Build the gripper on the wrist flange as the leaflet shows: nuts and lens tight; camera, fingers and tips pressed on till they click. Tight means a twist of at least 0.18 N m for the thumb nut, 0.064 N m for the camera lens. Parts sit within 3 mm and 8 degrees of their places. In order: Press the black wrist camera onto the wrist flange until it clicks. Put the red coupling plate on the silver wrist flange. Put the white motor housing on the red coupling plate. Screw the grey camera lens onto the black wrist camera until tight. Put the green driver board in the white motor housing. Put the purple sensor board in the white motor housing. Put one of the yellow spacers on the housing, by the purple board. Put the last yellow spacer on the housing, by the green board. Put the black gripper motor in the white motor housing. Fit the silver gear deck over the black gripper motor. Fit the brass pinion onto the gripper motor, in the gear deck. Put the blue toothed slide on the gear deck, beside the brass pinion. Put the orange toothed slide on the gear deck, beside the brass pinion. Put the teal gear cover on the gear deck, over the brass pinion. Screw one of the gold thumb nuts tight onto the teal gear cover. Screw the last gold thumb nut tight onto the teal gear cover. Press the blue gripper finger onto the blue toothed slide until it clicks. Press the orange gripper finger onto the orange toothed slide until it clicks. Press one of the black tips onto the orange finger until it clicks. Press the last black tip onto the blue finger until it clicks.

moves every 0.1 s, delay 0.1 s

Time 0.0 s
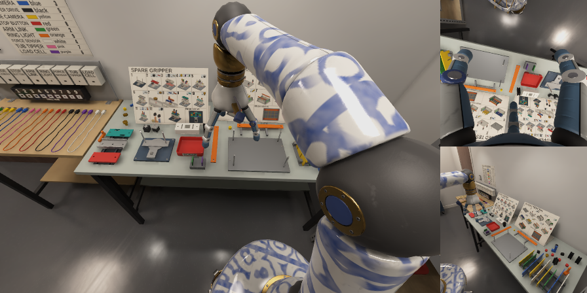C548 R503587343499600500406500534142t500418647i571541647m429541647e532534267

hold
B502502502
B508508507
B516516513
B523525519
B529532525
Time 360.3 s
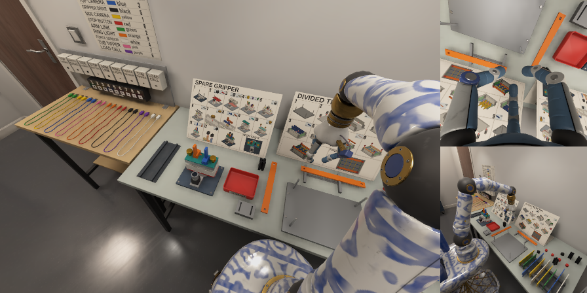C548 R582618343500600498416501555034t500475646i522513646m478512646e551535271

R551500489501511499500
R551500489501511499500
R551499488500512499500
R551500488500512500500
R550501489500511500500
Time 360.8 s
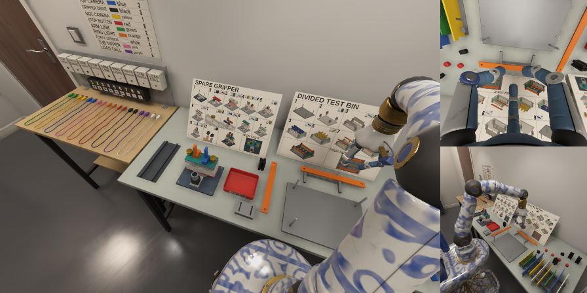C548 R610617336500600498430501571034t500475646i522513646m478512646e559537275

R550503489501511499500
R548510490501511499500
R546518490500511499500e522516516
R541529491500510499500
R534536493501509499500
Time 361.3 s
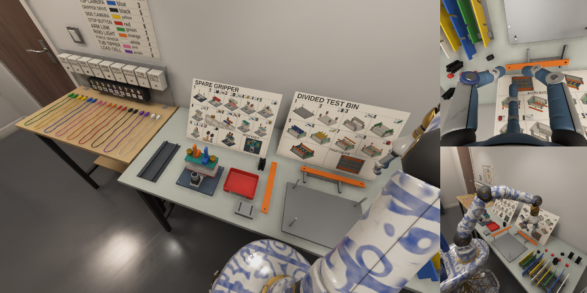C548 R638626330499600499448501585034t500475646i522513646m478512646e574547284

R530541493501508499500
R527544494500507499500
R525545495500505500500
R524544495501503500500
R520540496
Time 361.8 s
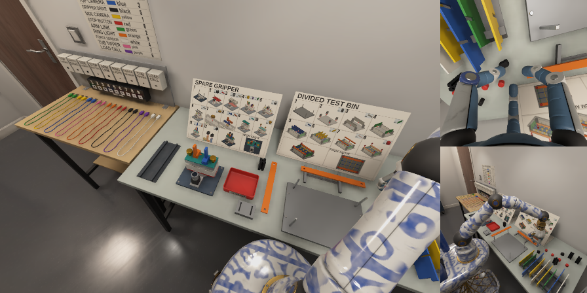C548 R652647327499600499458500591034t500475646i522513646m478512646e585556289

R513534497501501499500
R506520500
R502506500500500499500
R500500500
hold
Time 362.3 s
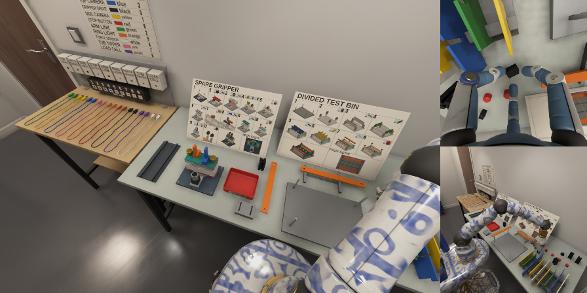C548 R657658326500600500459500591034t500475646i522513646m478512646e592563291

hold
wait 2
R500507500500499500500
R500514500
R500515500
R500511500501500499500
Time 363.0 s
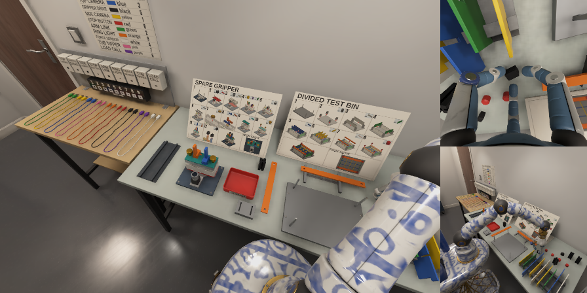C548 R657661326500600500458500591034t500475646i522513646m478512646e592564291

hold
R500501500
hold
hold
Rt500510501i494496501m507497501
hold
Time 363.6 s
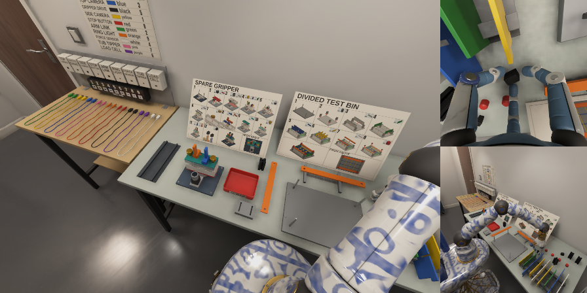C548 R657664326501600500458500591034t500475646i522513647m478512646e593565292

Rt500511500i493496500m507496501
Ri494496499m507496499
Rt500506499m509494498
Rt500508498i496498500m509493498
Rt500510496i494497498m509493497
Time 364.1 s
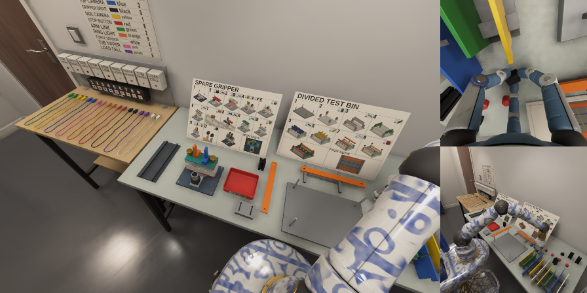C548 R657664326501600500458500591016t500486648i514508647m486509649e593565292

Rt500512494i492497497
Rt500513493i490495496
Rt500513492i489494495
hold
hold
